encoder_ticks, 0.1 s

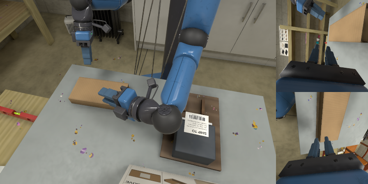R joints -26 -2 118 5 -94 62, 440 -25 904, 29 24 -93, 52 78 36, 20. L joints 29 5 89 74 -102 1, 490 198 940, 29 -91 -28, -9 27 -96, 24. Torso joints 708. Base. Camera 592 510 1385, -35 -47 -81, -77 63 -3
1755,2022,3391,2104,975,2752,20,2378,2111,3062,2895,885,2062,24,708,0,0,2048

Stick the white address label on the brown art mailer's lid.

1751,2021,3393,2100,975,2756,20,2381,2110,3063,2896,882,2060,24,708,-19,20,2074
